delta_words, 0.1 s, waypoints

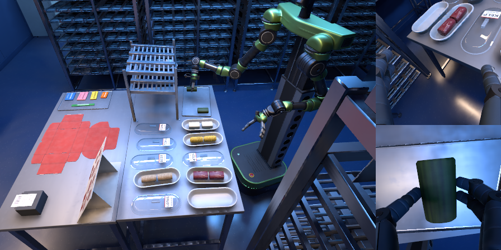R 39 1184 1707, -14 99 3, 0 -3 100, 48, tips 0 -33 145, 12 33 147, -12 33 147. L 427 1085 1058, -55 51 -67, -58 35 74, 126, tips 0 75 145, 12 -74 147, -12 -74 147. Base. Camera 1289, 0 69 72, 100 0 0

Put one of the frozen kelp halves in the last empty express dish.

R right 33 up 10 near 52 tipnear 1 close 15t500509498i500492499m500492500 L right 1 near 1 tipaway 0 B500500499
